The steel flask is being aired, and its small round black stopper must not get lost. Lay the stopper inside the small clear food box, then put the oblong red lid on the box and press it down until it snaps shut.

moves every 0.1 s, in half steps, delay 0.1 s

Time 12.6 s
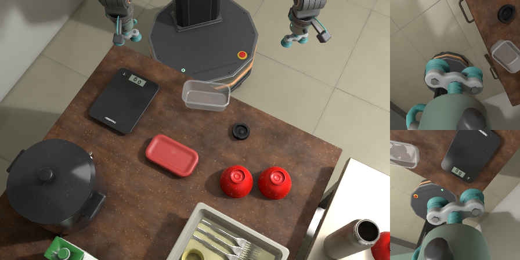C567 R449748419500600500404500471040e444668495 L568756422500600501404500471040e569687503

hold
R500504500 L500504500
R500518500e500518500 L500518500e500518500
R500534500e500536502 L500534500e500536500
R500546500e500544500 L500546500e500544500
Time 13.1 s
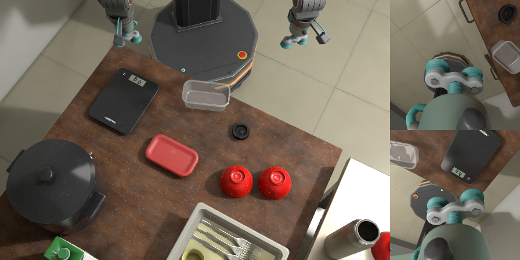C567 R449751419500600500404500471040e443669495 L568759423500600501404500471040e569689503

R500552500e498544498 L500552500e500544498
R500548500e498542498 L500548500e500544498
R500540500e500540500 L500540500e500542500
R500538500e500540502 L500538500e500540500
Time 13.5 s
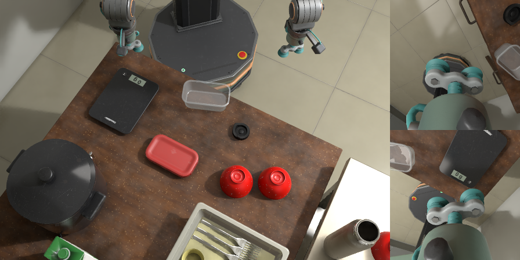C567 R449762419500600500404500471040e443679494 L568769422500600501404500471040e569698503

R500538502e500540502 L500538502e500540500
R500530500e501538504 L500530500e500538502
R500516500e503526505 L500516500e499526504
hold
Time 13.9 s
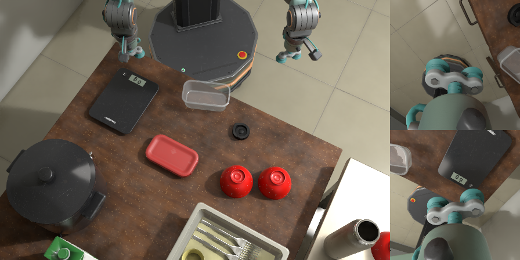C567 R449770419500600500404500471040e443688494 L568777422500600501404500471040e569707503

hold
hold
hold
R526510488500504500500
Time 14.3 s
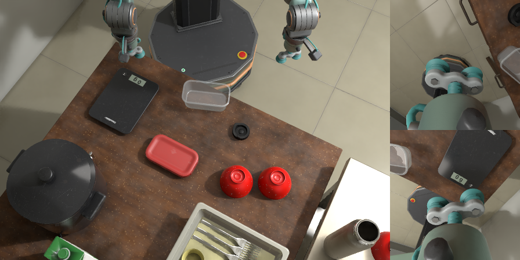C567 R449770419500600500404500471040e444689495 L568777422500600501404500471040e569708503

R555520477500508500500
R575530469500510500500
R584536464500512500500
R588538461500512500500
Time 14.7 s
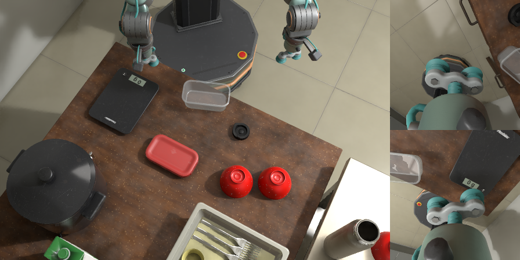C567 R461774413500600501403500477040e447692489 L568777422500600501404500471040e569708503

R590538461498512500500
R592538462498514498500 L502500500
R592540462498514498500
R590542461498512500500
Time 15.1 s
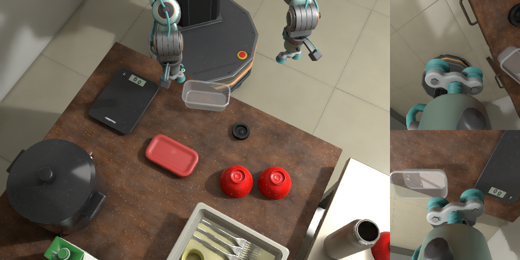C567 R481783405500600501401500487040e457699478 L568777422500600501404500471040e569708503

R588542461498512500500
R588542461498512498500
R588544463500514498500
R588546463500514500500
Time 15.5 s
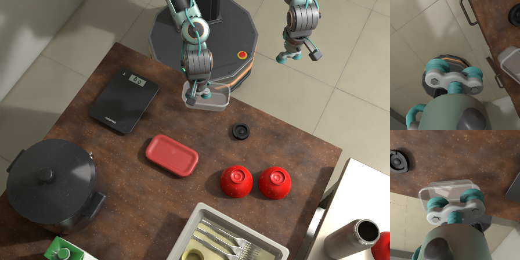C567 R501792396500600501400500497040e469711468 L568777422500600501404500471040e569708503

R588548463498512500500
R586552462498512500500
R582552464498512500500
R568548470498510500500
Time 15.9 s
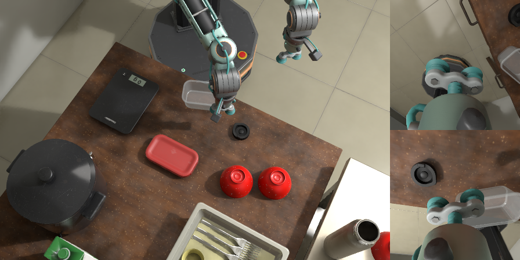C567 R522805387500600501400499508040e487736459 L568777422500600501404500471040e569708503

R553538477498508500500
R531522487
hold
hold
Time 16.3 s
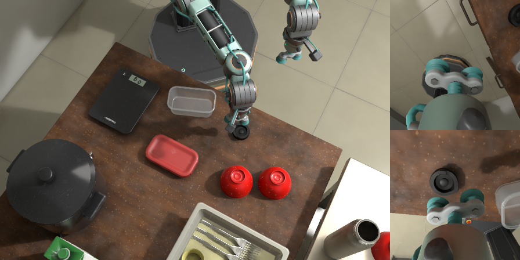C567 R529810384499600501401499512040e493749457 L568777422500600501404500471040e569708503

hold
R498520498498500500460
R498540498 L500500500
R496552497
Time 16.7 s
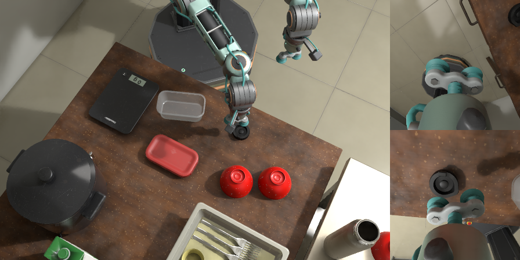C567 R529813384500600500401500512040e493749457 L568777422500600501404500471040e569708503

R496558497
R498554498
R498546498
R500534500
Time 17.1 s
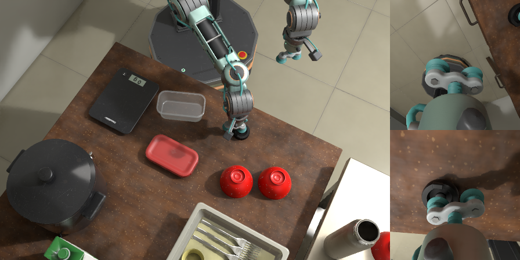C567 R529826383500600500401500512000e493757455 L568777422500600501404500471040e569708503

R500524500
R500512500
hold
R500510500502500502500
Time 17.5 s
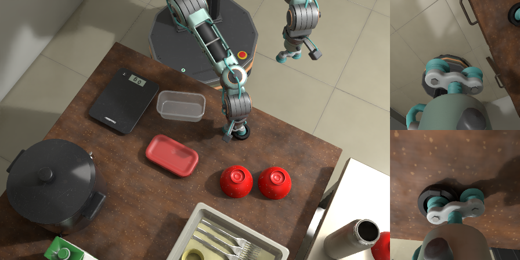C567 R529828383501600499401501512000e492758455 L568777423500600501404500471040e569708503

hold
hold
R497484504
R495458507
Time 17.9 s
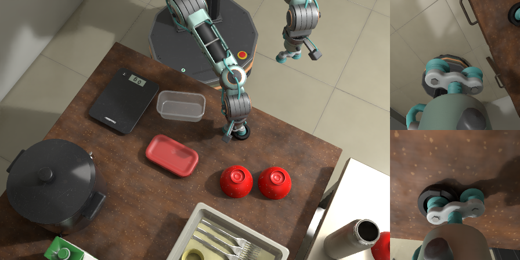C567 R529828383502600500401502512000e492758455 L568777423500600501404500471040e569708503

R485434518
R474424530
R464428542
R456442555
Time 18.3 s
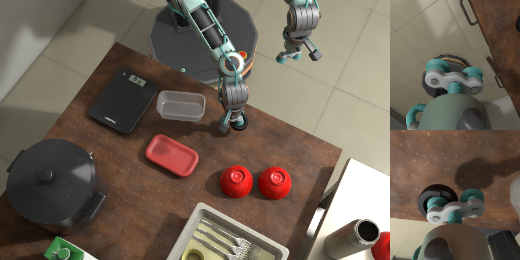C567 R525814388502600499401502512000e488742457 L568777422500600501404500471040e569708503

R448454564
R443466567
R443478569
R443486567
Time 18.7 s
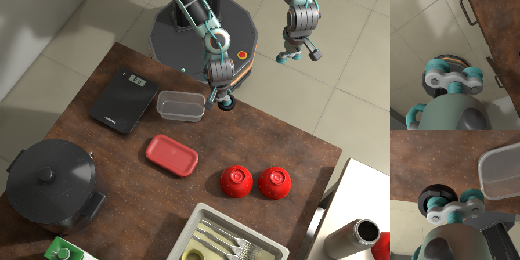C567 R514805402502600499401503512000e476720463 L568777422500600501404500471040e569708503

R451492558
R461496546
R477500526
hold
